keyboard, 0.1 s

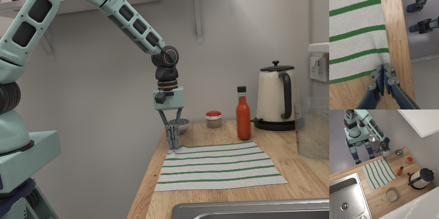R -2 293 891, -1 100 1, -100 -1 6, 2. Camera 1225, -2 20 98, 99 11 0

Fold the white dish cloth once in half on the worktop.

> a2 r9 s4 i1
